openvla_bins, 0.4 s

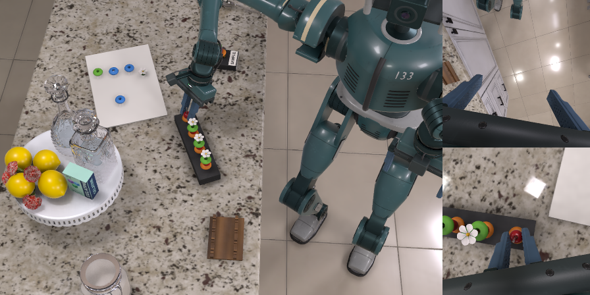R -94 -96 1837, -27 71 65, -65 -63 43, 20. L 406 64 1379, 0 56 83, 84 45 -30, 110. Base. Camera 1526, 0 -56 -83

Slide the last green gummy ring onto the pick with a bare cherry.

128 125 124 128 128 128 81 128 128 128 128 128 128 255 128 128 128
